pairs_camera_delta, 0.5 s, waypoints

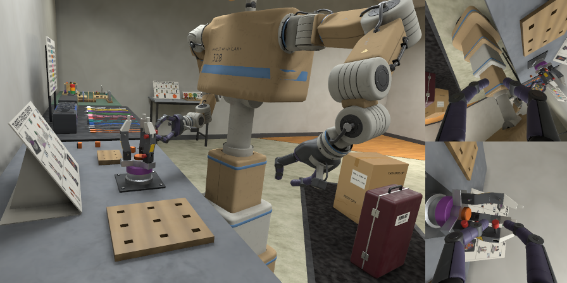R -205 -39 1063, -54 24 -81, 8 -94 -33, 26, tips 0 -22 146, 0 21 147. L 180 89 674, -34 52 79, -91 -39 -13, 25, tips 0 21 146, 0 -20 147. Base. Camera 422, 8 -97 -24

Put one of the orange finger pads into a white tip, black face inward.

R: position x=+18 y=-15 z=-7 grip=-1 thumb thumb_x=+0 thumb_y=+1 thumb_z=+0 index index_x=+0 index_y=+0 index_z=+0 | L: position x=+0 y=+0 z=+1 rotation rx=+0.0 ry=-0.1 rz=+0.1 index index_x=+0 index_y=+0 index_z=+0 | base forward=+0 left=+0 turn_left=+0.0
